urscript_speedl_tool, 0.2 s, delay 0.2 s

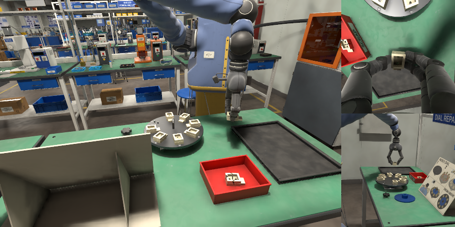R 233 335 633, 1 100 0, 21 0 98, 28, tips 0 -26 176, 15 25 177, -15 24 178. Camera 473, -2 46 89, 100 4 0

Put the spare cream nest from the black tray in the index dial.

speedl(in_tool([0.185, 0.008, -0.016, 0.01, 0.02, 0.22]), a=5)
rq_move(234)
set_thumb([0.000, 0.000, 0.000])
set_index([0.000, 0.000, 0.000])
set_middle([0.000, 0.000, 0.000])
